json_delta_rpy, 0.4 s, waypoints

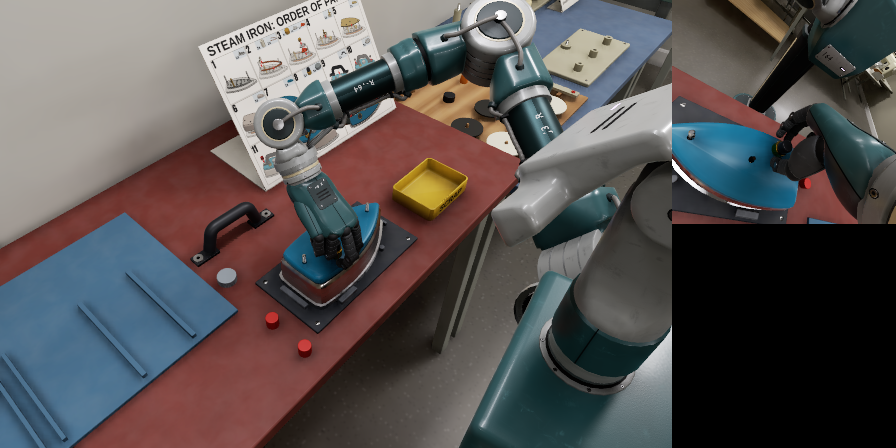R 406 -129 94, 0 0 -100, -96 26 0, 30, tips 15 24 125, 24 69 126, 6 69 126, -10 40 66, -21 39 59. Base. Camera 113 308 707, 38 -57 -72, -83 -56 0

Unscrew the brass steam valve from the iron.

{"arm": {"grip": 0.21, "thumb": {"thumb_x": 0.0, "thumb_y": 6.0, "thumb_z": 0.0}, "index": {"index_x": 0.0, "index_y": -5.0, "index_z": 0.0}, "middle": {"middle_x": 0.0, "middle_y": -5.0, "middle_z": 0.0}, "ring": {"ring_x": -0.1, "ring_y": 0.6, "ring_z": -0.5}, "little": {"little_x": 0.2, "little_y": 0.0, "little_z": 0.1}}}
